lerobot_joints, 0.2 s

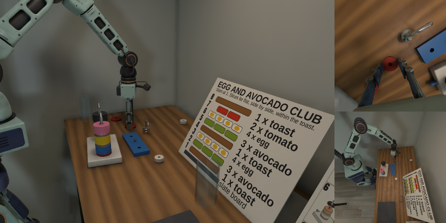R joints -8 44 -14 99 16 39 28, 539 -25 24, -1 0 -100, -68 -73 0, 50. Torso joints 405. Base. Camera -108 -864 452, 68 65 -34, 69 -73 1
{"j1.pos": -7.8, "j2.pos": 43.9, "j3.pos": -14.4, "j4.pos": 99.2, "j5.pos": 16.0, "j6.pos": 39.3, "j7.pos": 27.9, "grip.pos": 36, "t1.pos": 404.6, "forward.pos": 0.0, "left.pos": 0.0, "turn_left.pos": 0.0}

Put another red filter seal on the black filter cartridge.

{"j1.pos": -8.0, "j2.pos": 41.3, "j3.pos": -14.8, "j4.pos": 101.0, "j5.pos": 15.4, "j6.pos": 40.1, "j7.pos": 27.7, "grip.pos": 28, "t1.pos": 404.6, "forward.pos": 0.0, "left.pos": 0.0, "turn_left.pos": 0.0}
